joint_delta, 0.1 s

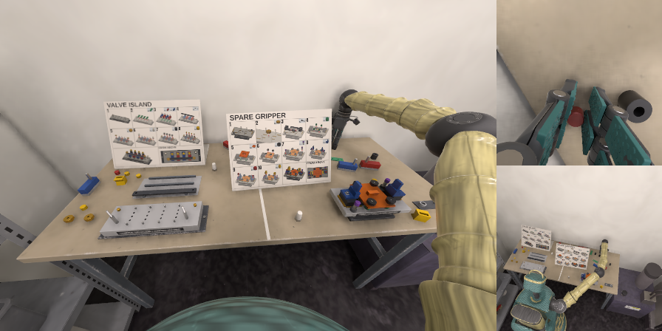R joints 108 36 53 49 -62 -81 -48, 972 -480 20, 0 0 -100, -82 57 0, 18. Torso joints 502. Base. Camera 136 0 502, 78 1 -63, 1 -100 0

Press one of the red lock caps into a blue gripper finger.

R511498497499504490499482 B500500500
